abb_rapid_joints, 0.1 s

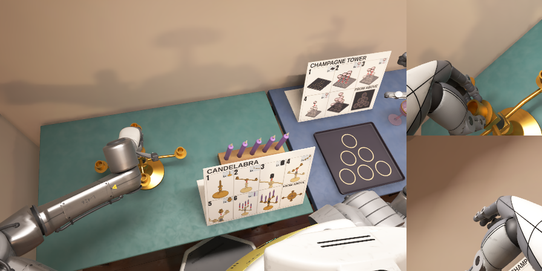R joints -17 37 79 116 -84 62 -138, 316 -593 558, 86 51 -11, 51 -80 30, 104, tips 9 -10 133, 25 112 135, 7 113 135, -11 113 131. L joints 76 62 -92 126 39 -55 76, 596 127 253, -1 1 -100, -91 41 1, 21, tips 15 -31 134, 25 -68 135, 6 -69 135, -11 -44 65. Torso joints 856. Base. Camera 185 171 1123, 36 -28 -89, -50 -86 7
T_ROB_R: MoveAbsJ [-17.2,36.7,79.5,116.3,-83.5,61.6,-137.7], vmax, fine, tool0;
T_ROB_R: g_MoveTo 103.7;
T_ROB_R: Set_thumb [8.8,-9.9,133.1];
T_ROB_R: Set_index [24.9,112.2,134.9];
T_ROB_R: Set_middle [6.5,112.7,135.3];
T_ROB_R: Set_ring [-11.4,113.1,131.3];
T_ROB_L: MoveAbsJ [76.1,61.7,-92.0,126.4,39.4,-55.0,75.9], vmax, fine, tool0;
T_ROB_L: g_MoveTo 21.1;
T_ROB_L: Set_thumb [15.4,-31.3,134.0];
T_ROB_L: Set_index [25.4,-68.1,134.6];
T_ROB_L: Set_middle [6.1,-69.3,135.1];
T_ROB_L: Set_ring [-11.1,-43.8,65.1];
Set_torso [856.4];
Set_base [0.0,0.0,0.0];

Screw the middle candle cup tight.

T_ROB_R: MoveAbsJ [-17.1,36.5,79.4,116.3,-83.6,61.6,-138.0], vmax, fine, tool0;
T_ROB_L: MoveAbsJ [81.2,64.5,-97.8,122.4,52.1,-34.6,47.9], vmax, fine, tool0;
T_ROB_L: g_MoveTo 6.1;
T_ROB_L: Set_thumb [16.1,-42.7,131.3];
T_ROB_L: Set_index [24.7,-65.5,134.3];
T_ROB_L: Set_middle [6.0,-62.4,132.4];
T_ROB_L: Set_ring [-11.1,-44.7,63.0];
Set_torso [858.1];
